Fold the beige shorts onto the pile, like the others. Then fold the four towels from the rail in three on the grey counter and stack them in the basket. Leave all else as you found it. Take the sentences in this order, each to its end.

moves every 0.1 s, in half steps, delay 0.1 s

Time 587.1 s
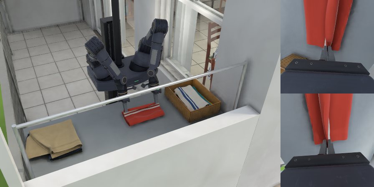C538 R476830624514595472542469415004e434705626 L529830649514595472458531585003e533698680

R492518515498500500500 L492518515498500500500
R493516513 L493516513498500500500
R496508509 L496510509498500500500
R499502504
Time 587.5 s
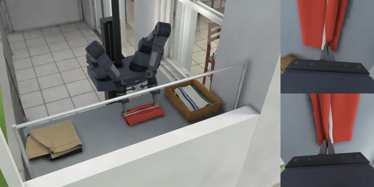C538 R475833627514595471542468415004e435709623 L528833651515595471458533585003e538702677

hold
hold
R500498498498500500500 L501498496
R503496495 L502498492
R504496493 L504496493
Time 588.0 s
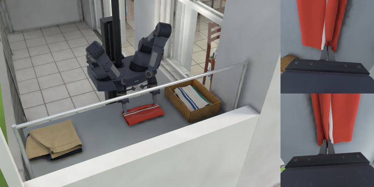C538 R475833626514595471542467415004e435709623 L528833651514595471458533585003e537702677

R504496493 L504496493
hold
R500498498
hold
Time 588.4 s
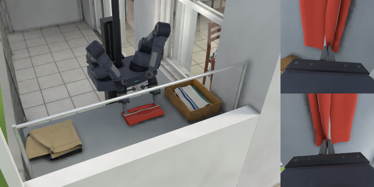C538 R476833625514595471542467415004e436708623 L529833649514595471458532585003e536701678

hold
R500498502498500500514 L500498502500500500514
R500496502498500500524 L500498502500500500525
R500496502 L500496502
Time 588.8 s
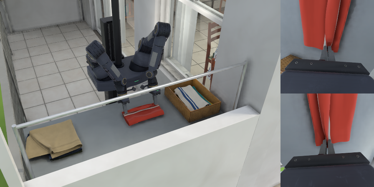C538 R476833625515594470542467416005e435708624 L529833649514595471458532585004e536701678

R501496502500500500532 L500496502500502500534
R501496504 L500496502
R500494502500500500515 L499496504500500500517
L499496504
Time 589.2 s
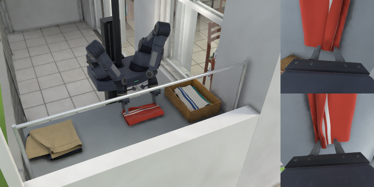C538 R476832625514594470542467415051e435708624 L529832649514595471459532585051e536700678

R500496502 L500496502
hold
hold
hold
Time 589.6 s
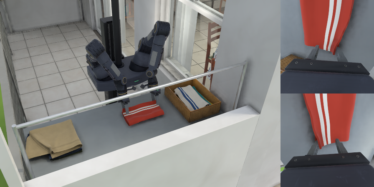C538 R476831625514594470542467416056e435707625 L529832650514595471458532585056e536700679

R499494506504500501500 L495494505504500501500
R500488508507500504503 L492488508507500504503
R502482509511500505500 L491486510511500505500
R504480509511502505500 L488484505511500505500
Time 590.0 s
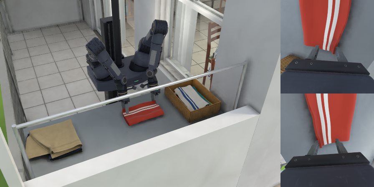C538 R476829626512596475543473414056e436703628 L528830651512596476458527587056e528697680

R504482509511502505500e506476524 L485484500509500506500
R502486509509500504495e504482517 L488482499505500505503e347500502
R503490505e500492508 L495484497502500500495e414504505
R501496502502500500500e500498502 Le473504501
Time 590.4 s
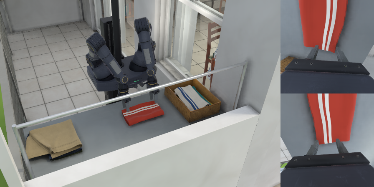C538 R477826627510598481543479412059e436700632 L525826650509598481457521588054e501695680

R501500502500500500505
R500500502500500500500
hold
hold
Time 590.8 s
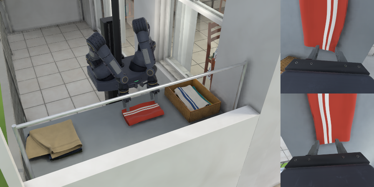C538 R477827627510598482543479412054e436699632 L526827650509598481457521588054e500695680

hold
hold
R501506504503500503500 L497506503503500503500
R502512507505500503500 L497514503507500504500
R502518507509500504500 L495518503509500504500
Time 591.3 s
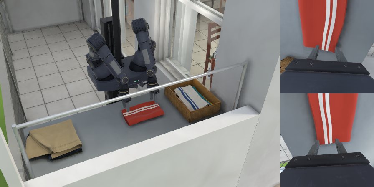C538 R477828628508598484543482412054e437701631 L525828651508598484457518588054e498697679

R502520507509500504500 L495518503509500504500
R502522507509498504500 L495520503511498505500
R502520507509498504500 L495520505511500507500
R502518509509500504500 L495518505509500504500
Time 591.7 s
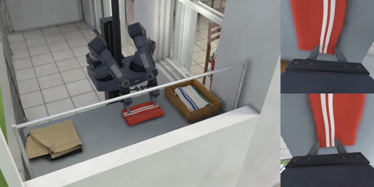C538 R478833629505600491544490411054e438706627 L524833651504600492456509589054e493703674

R502514507509500504500 L497516503507500504500
R500508506505500503500 L497508503505500503500
hold
hold
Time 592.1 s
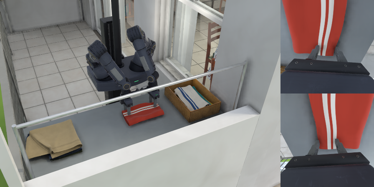C538 R478835630502600495544495411054e438708624 L523835651502600496455505589054e492706672

R500498502
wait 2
L500500500
L498500500
hold
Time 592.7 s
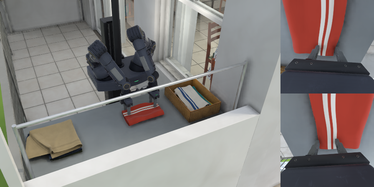C538 R478835630502600495544495411054e439708624 L523835651502600496455505589054e492706672

hold
hold
R500502502 L501502502
R500508502 L502506500
R501510502 L500506500
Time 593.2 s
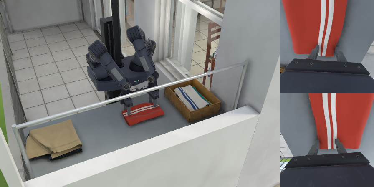C538 R478836630502600495544495411054e439709624 L523836651502600496455505589054e493706671

R502508500
R500504500
R500504502 L500500502
R500504502500500500490 L500502502500500500490
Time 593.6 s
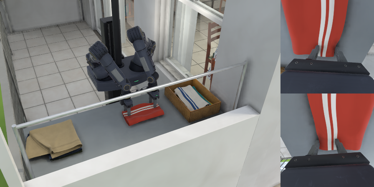C538 R478837630502600495544495411054e440710624 L523836651502600496455505589054e493707671

R500504502500500500490
R500502502500500500490 L501502502
R500502502
hold
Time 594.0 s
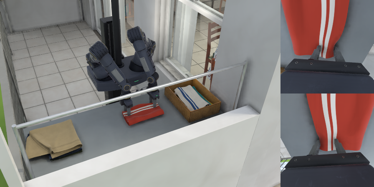C538 R478837630503600495544494411044e440710624 L523837651502600496455505589044e493707670

R499504504 L500502502
R499504504500500500492 L500502502498500500491
hold
L500500502500500500500
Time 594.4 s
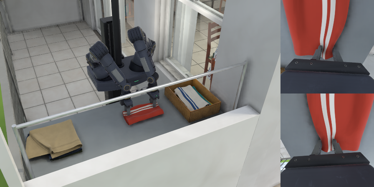C538 R478837630503600495544494411037e441710624 L523837651502600495455505589036e494707670

L500502502
R499504504501500502490 L500502502500500500490
L501502502
hold
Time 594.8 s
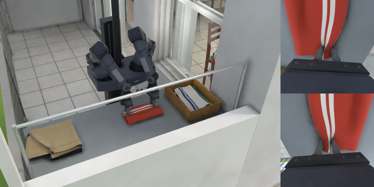C538 R479837629502600495544494411028e441710624 L523837651502600495456505589026e494707670

hold
R497506503500500500490 L500502500500500500491
hold
R497504503 L501502502
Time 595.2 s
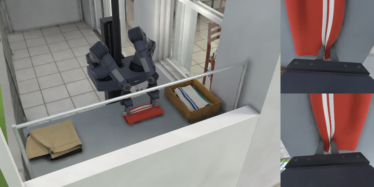C538 R479837630503600494544494411021e441710624 L523837651502600495455505589019e494707670

hold
R497504503502500500490 L501502502500500498491
hold
L501504502
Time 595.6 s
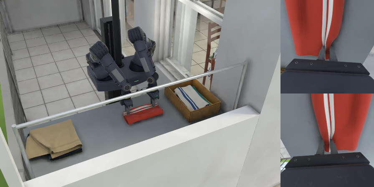C538 R479837630503600495544494411017e441710624 L523837651502600495456505589013e494707670

hold
R498504501501500502492 L501502502500500500494
hold
R497504503500500500492 L501502502500500500495
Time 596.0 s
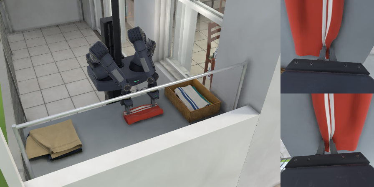C538 R479837630502600495544495411015e440710623 L523837651502600495456505590010e494707670

R497504503500500500492 L501502502500500500495
R498506501500500502493 L501502502500498500495
R498504501
L501504502
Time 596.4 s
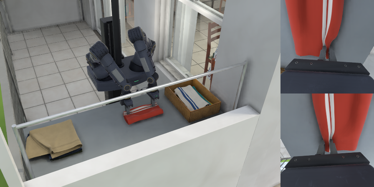C538 R479837630502600495544494411015e441710624 L523837651502600495455505589009e494707670

hold
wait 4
R498498501 L501496502
R498492500 L502490500
R500486498 L504484499
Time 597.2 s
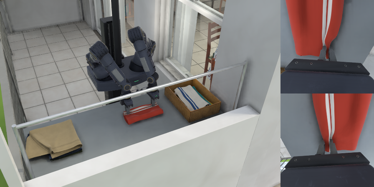C538 R479837630502600495544494411015e441710624 L523837651502600495455505589009e494707670

R501480496 L504480499
R501478494500500500500 L502478499
R501476494 L500476498
R503476497 L503476497502502500500
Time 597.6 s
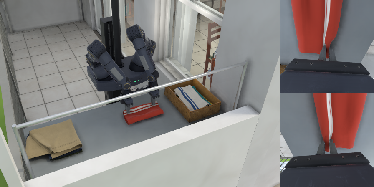C538 R479832628502600495544495411015e436707625 L524832650502600495455505589009e491704674

R503476497500500500500 L503476497
R503476495 L502476499
R501476494 L502476499e482494512
R503478497 L503478497
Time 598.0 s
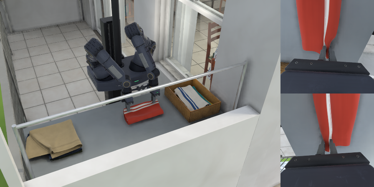C538 R480827627502600496544495410015e432705626 L524827649502600496456504590009e488702677

R503478497 L501480496
R502482499 L502482499
R502484499 L502484499
L500490500
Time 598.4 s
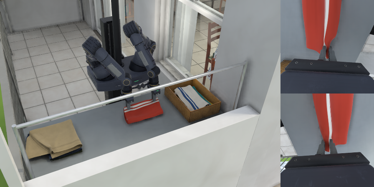C538 R480824626502600496544495411015e431704627 L525823648502600496456504590009e487701678

R500496500
hold
L501500502
R500498502
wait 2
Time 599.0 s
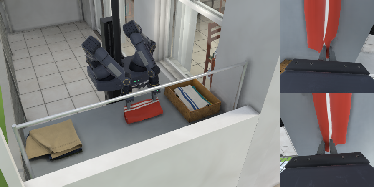C538 R480823626502600496544495410015e430703627 L525822648502600496456504590009e486701679

hold
R503490497 L503490497
R506478491 L506480491
R507472487 L507472487
R507472487 L507472489
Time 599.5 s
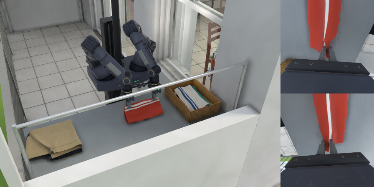C538 R481819624502600496544495410015e428702628 L526819646502600496456504590009e486700680

R508468485 L507470487
R508464485500500500500 L508466485e487498509
R508464485 L508464485e487498509
R508460485 L507462487
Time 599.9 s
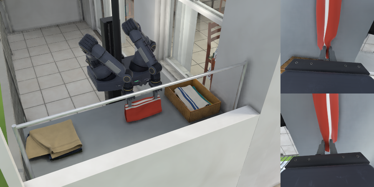C538 R483812621502600496544496410015e424700629 L527812642502600496456504590009e484699683

R509460488 L507460489
R509458490502500500500 L507460489502500500500
R506456493 L506458491
R504456493 L504456493
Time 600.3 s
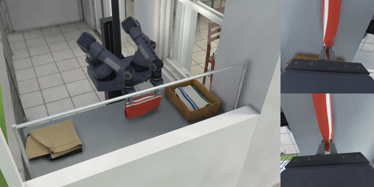C538 R485803618502600497544497410015e421698632 L529803640502600497456504590009e484696686

R503456495 L503456497e494492515
R503456497500500502500 L503456497
R503454497 L503456497502500500500
R504454499502500500500 L505456497
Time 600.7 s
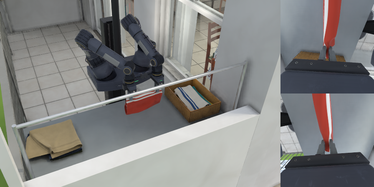C538 R486793617501600497545497411015e419695635 L529793638502600497456503590009e483694690

R502456499 L502456499
R503454497 L502456499502500500500e499492512
R502456499 L502458500e498496510
R502458499501500502500 L502458500e501494511
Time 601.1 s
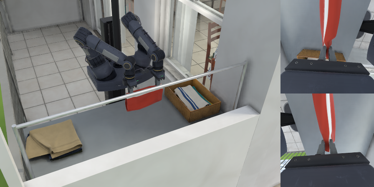C538 R486784616501600498544498410015e417693638 L530784638502600498456502590009e483692693

R502460500 L500458500e503492511
R502460500 L502460500501500502500e504492507
R501460502 L501462502
R500464502 L501464502502500500500
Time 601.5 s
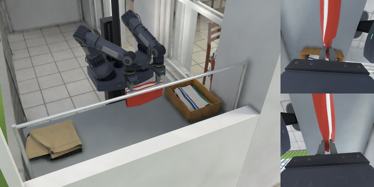C538 R486775615500600499545499410014e416691640 L530775637501600499456501590009e484690696

R500470502502500500500 L500468502
R501472502 L500472502502500500500
R501482502 L501484502
L501494502
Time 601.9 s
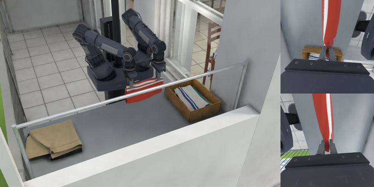C538 R487770615500600500545500410014e415691641 L530770637501600500456500590009e484689697

hold
hold
hold
hold
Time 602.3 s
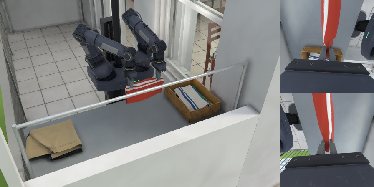C538 R487770615500600500545500410014e415691641 L530770637501600500456500590009e485689697

L501500504
hold
hold
hold
